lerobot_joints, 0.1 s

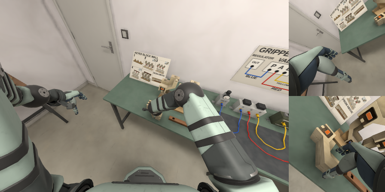R joints 106 -11 25 87 42 13 36, 554 -88 57, 2 3 -100, 90 -43 0, 78, tips 13 -7 104, 17 81 107, 3 86 105, -10 86 102. L joints 159 -10 -49 131 -44 -4 -21, 419 335 329, 0 0 -100, -100 0 0, 79, tips 13 7 104, 17 -85 105, 3 -85 106, -11 -86 102. Torso joints 795. Base. Camera 133 3 726, 66 1 -75, 2 -100 0
{"right_j1.pos": 106.5, "right_j2.pos": -11.4, "right_j3.pos": 25.1, "right_j4.pos": 87.1, "right_j5.pos": 42.2, "right_j6.pos": 12.8, "right_j7.pos": 35.9, "right_grip.pos": 96, "right_thumb_x.pos": 12.6, "right_thumb_y.pos": -6.8, "right_thumb_z.pos": 104.0, "right_index_x.pos": 17.3, "right_index_y.pos": 81.2, "right_index_z.pos": 106.6, "right_middle_x.pos": 3.3, "right_middle_y.pos": 85.7, "right_middle_z.pos": 105.4, "right_ring_x.pos": -10.2, "right_ring_y.pos": 85.7, "right_ring_z.pos": 102.3, "left_j1.pos": 159.3, "left_j2.pos": -9.8, "left_j3.pos": -49.1, "left_j4.pos": 131.3, "left_j5.pos": -44.5, "left_j6.pos": -3.9, "left_j7.pos": -21.5, "left_grip.pos": 98, "left_thumb_x.pos": 13.0, "left_thumb_y.pos": 6.7, "left_thumb_z.pos": 104.4, "left_index_x.pos": 17.5, "left_index_y.pos": -84.8, "left_index_z.pos": 105.4, "left_middle_x.pos": 3.0, "left_middle_y.pos": -85.2, "left_middle_z.pos": 105.7, "left_ring_x.pos": -10.9, "left_ring_y.pos": -85.9, "left_ring_z.pos": 102.2, "t1.pos": 795.0, "forward.pos": 0.0, "left.pos": 0.0, "turn_left.pos": 0.0}

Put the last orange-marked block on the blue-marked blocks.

{"right_j1.pos": 104.4, "right_j2.pos": -11.8, "right_j3.pos": 24.3, "right_j4.pos": 85.5, "right_j5.pos": 41.8, "right_j6.pos": 13.5, "right_j7.pos": 35.8, "right_grip.pos": 97, "right_thumb_x.pos": 12.5, "right_thumb_y.pos": -7.0, "right_thumb_z.pos": 104.0, "right_index_x.pos": 17.4, "right_index_y.pos": 84.8, "right_index_z.pos": 105.3, "right_middle_x.pos": 3.3, "right_middle_y.pos": 85.5, "right_middle_z.pos": 105.4, "right_ring_x.pos": -10.2, "right_ring_y.pos": 85.6, "right_ring_z.pos": 102.3, "left_j1.pos": 159.3, "left_j2.pos": -9.8, "left_j3.pos": -49.1, "left_j4.pos": 131.3, "left_j5.pos": -44.5, "left_j6.pos": -3.9, "left_j7.pos": -21.5, "left_grip.pos": 98, "left_thumb_x.pos": 12.9, "left_thumb_y.pos": 7.4, "left_thumb_z.pos": 104.9, "left_index_x.pos": 17.5, "left_index_y.pos": -84.8, "left_index_z.pos": 105.3, "left_middle_x.pos": 3.0, "left_middle_y.pos": -85.1, "left_middle_z.pos": 105.7, "left_ring_x.pos": -11.0, "left_ring_y.pos": -85.9, "left_ring_z.pos": 102.2, "t1.pos": 795.0, "forward.pos": 0.0, "left.pos": -0.1, "turn_left.pos": 0.0}
